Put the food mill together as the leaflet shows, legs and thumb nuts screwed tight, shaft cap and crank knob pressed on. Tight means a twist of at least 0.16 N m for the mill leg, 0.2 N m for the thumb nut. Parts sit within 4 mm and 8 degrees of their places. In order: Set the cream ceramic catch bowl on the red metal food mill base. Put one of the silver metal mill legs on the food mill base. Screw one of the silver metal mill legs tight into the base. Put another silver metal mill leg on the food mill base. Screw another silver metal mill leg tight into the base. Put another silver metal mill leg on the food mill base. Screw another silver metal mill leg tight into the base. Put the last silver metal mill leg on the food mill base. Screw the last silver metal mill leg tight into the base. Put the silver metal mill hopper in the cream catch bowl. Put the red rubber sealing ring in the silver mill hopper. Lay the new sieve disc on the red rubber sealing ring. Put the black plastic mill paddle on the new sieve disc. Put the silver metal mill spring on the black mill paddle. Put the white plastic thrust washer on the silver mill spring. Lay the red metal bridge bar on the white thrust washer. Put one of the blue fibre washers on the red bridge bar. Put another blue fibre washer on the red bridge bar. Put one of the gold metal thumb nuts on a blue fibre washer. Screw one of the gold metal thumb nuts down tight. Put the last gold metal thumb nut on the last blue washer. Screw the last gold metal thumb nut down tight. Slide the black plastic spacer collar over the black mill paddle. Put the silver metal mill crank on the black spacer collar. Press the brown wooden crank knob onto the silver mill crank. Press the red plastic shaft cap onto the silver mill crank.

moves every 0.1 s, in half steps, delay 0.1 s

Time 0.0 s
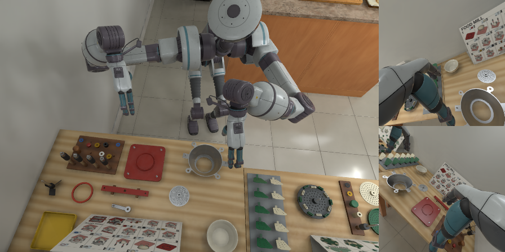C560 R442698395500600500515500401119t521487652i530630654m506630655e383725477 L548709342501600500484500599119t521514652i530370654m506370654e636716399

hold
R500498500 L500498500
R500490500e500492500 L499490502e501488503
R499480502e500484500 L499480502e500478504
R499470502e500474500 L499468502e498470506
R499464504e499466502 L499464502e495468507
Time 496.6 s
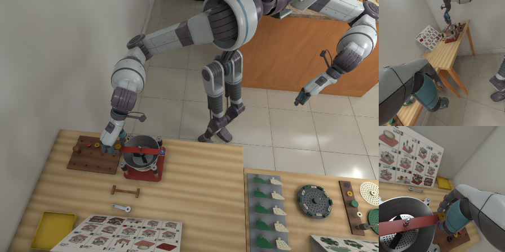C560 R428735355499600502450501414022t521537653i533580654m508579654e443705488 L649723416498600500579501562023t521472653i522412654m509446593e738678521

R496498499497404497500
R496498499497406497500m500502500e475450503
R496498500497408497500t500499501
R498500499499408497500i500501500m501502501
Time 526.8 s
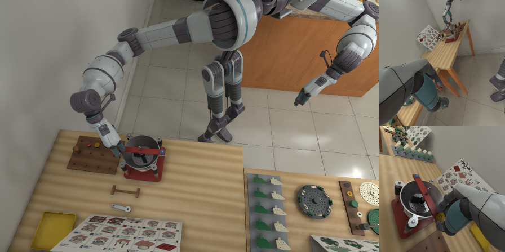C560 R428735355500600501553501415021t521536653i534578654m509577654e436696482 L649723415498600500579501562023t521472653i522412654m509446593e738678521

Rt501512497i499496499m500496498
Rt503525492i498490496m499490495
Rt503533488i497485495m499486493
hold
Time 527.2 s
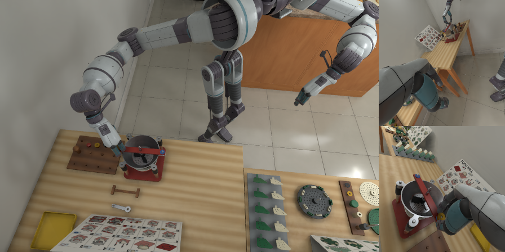C560 R428735355500600501553501415016t522539652i534576654m509575653e436696482 L649723415498600500579501562023t521472653i522412654m509446593e738678521

R501498498498502499500i498485495m500487495
R503498499498506499500
R502498501500514500500
R502498501500524500500m499487494
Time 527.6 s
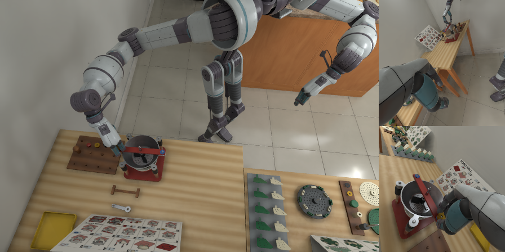C560 R428735355500600500550500414014t521540652i534575654m509575654e437697483 L649723415498600500579501562023t521472653i522412654m509446593e738678521

R502500501500540500500
R503500499500556500500t505524492i497489496m499489495
R503498499499566502500i497490496e520516536
R503498499499570502500t506527491i497488496m499488495
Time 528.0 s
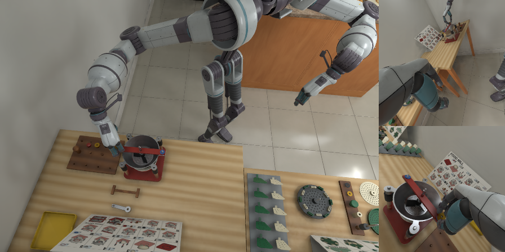C560 R428735355500600501522501402014t519540652i534575654m509575653e439698489 L649723415498600500579501562023t521472653i522412654m509446593e738678521

R503500499499572502500t506530488i497486495m499487494e525534518
R503500499498572499500
R503500499497572501500
R501500498499572502500t507530489
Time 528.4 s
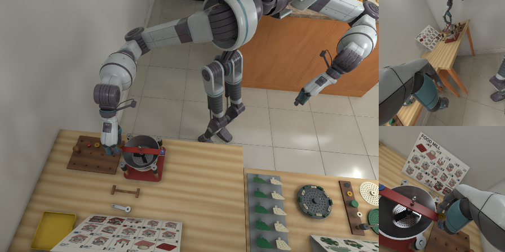C560 R428735356501600500473501404014t519540652i534575654m508575653e444705491 L649723415498600500579501562023t521472653i522412654m509446593e738678521

R501500496501572503500
R501500496502572501500
R501500496502572501500
R501500496499572502500
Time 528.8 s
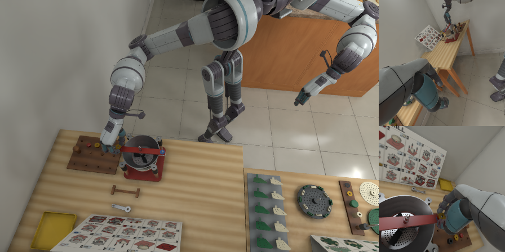C560 R429735355501600500431501428014t520540652i534575654m508575653e447714483 L649723415498600500579501562023t521472653i522412654m509446593e738678521

R501500496501558503500
R501498496501532503500
hold
hold
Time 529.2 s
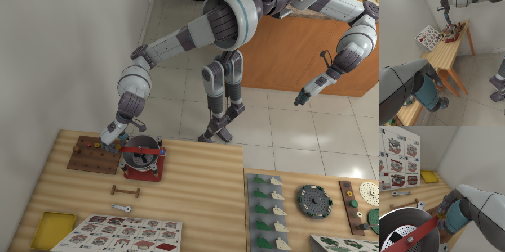C560 R429735355500600500411500454014t519540652i534575654m508575653e449718476 L649723415498600500579501562023t521472653i522412654m509446593e738678521

hold
R500500500500500500500
hold
hold
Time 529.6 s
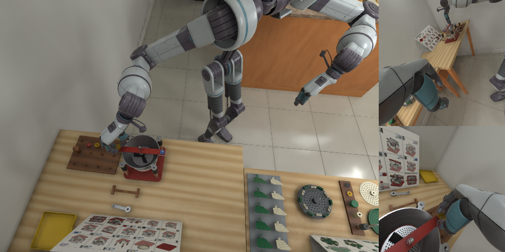C560 R429735355500600499411500454013t520541652i534575654m508575653e449718477 L649723415498600500579501562023t521472653i522412654m509446593e738678521

hold
R500500500
Rt508529488i497485494
hold
hold
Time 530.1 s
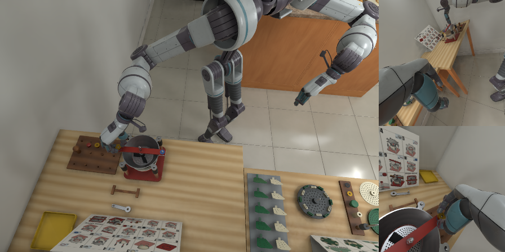C560 R429735355500600500411500454014t521541652i534575654m508575653e449718477 L649723415498600500579501562023t521472653i522412654m509446593e738678521

R499500497500502500500t505521493i498489496m500491496
R500500496502498501500t501506499i499496499m500497499
R500500496503458499500t499500500i500500501m500501500
R499500497503414499500t499500500i500501500
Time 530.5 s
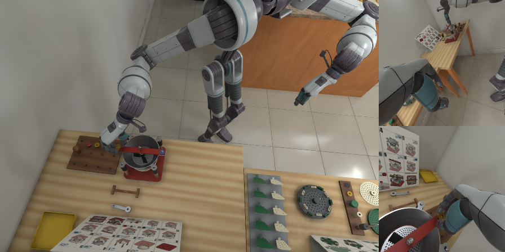C560 R429735355500600501416500446016t520539653i534575654m508576654e448717478 L649723415498600500579501562023t521472653i522412654m509446593e738678521

R499500502501392498500t500500499m500501500e477432586
R499500504498392499500i500502500m500501500
R497498501497398497500t500498500i500504500m500503500
R498500499497404497500t500497500i500504500m500504500
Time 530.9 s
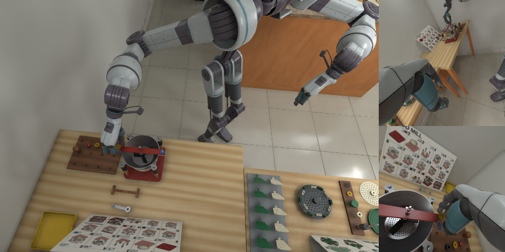C560 R428735356499600502473502404020t520538652i534578654m508577654e442702490 L649723415498600500579501562023t521472653i522412654m509446593e738679521

R498500499497406497500e474456494
R498500499499406497500i500500499m500501500
R496498499500406496500t501499501i500501501m501502501e475486448
R496500499500426496500t501502501i500497501m501498501e486506447
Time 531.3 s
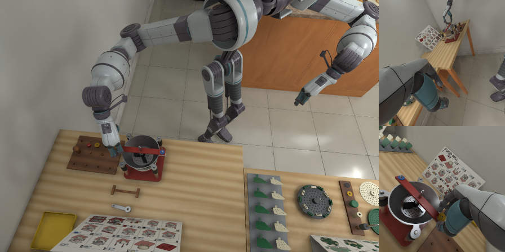C560 R428734356499600501536501407025t520535652i534581654m508581654e437695486 L649723415498600500579501562023t521472653i522412654m509446593e738678521

R499500497499458497500t501504501m501496501
Rt501505500i500493500m501495500
Rt501501500i500497500m500498500
Rt501509497i499495498m500497498
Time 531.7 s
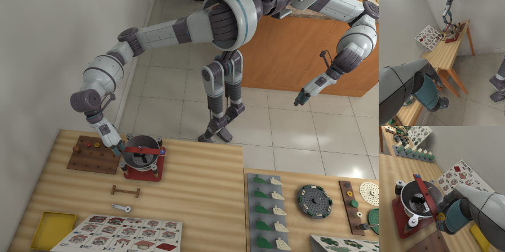C560 R428734355500600500553500415020t521537654i534577655m509577655e436696482 L649723415498600500579501562023t521472653i522412654m509446593e738678521

Rt502519494i498491496m499493496
Rt503526491i498488495m499489494
Rt503530489i498486495m499487494
R501498498500504500500t503527490m500489495
